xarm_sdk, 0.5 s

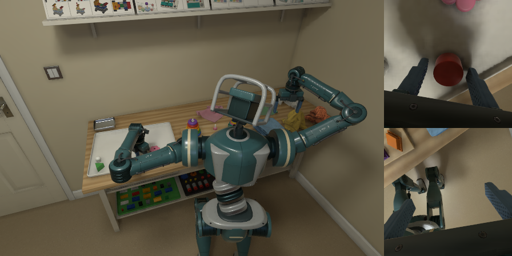R 285 -303 289, 0 0 -100, 0 -100 0, 110. L 188 499 30, 0 0 -100, -57 -82 0, 60. Base. Camera -729 186 909, 81 2 -59, 1 -100 -1
right.set_servo_cartesian([285.4, -303.4, 289.1, 180.0, 0.0, -0.1])
right.set_gripper_position(850)
left.set_servo_cartesian([187.6, 499.1, 30.0, -179.9, -0.2, -35.0])
left.set_gripper_position(466)
base.move(0.0, 0.0, 0.0)

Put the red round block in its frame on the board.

right.set_servo_cartesian([285.3, -303.5, 289.0, 180.0, 0.0, -0.1])
left.set_servo_cartesian([187.3, 499.1, 30.2, -179.9, -0.2, -35.0])
left.set_gripper_position(404)
